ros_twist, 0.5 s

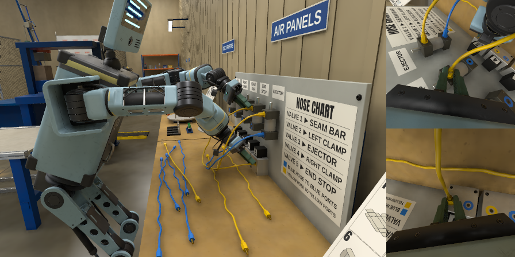R 668 -126 59, 63 -33 -70, 0 90 -44, 14. L 667 -58 287, 54 -59 -60, -2 71 -71, 14. Base. Camera 331 -1044 466, 10 96 -26, 99 -11 -3

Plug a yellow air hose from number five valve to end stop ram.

right_twist: {linear: {x: 0.002, y: 0.000, z: 0.000}, angular: {x: -0.01, y: 0.00, z: 0.00}}
right_gripper: {position: 0.025}
left_twist: {linear: {x: 0.002, y: 0.000, z: 0.001}, angular: {x: 0.00, y: -0.01, z: -0.01}}
left_gripper: {position: 0.025}
cmd_vel: {linear: {x: -0.001, y: 0.000}, angular: {z: 0.000}}
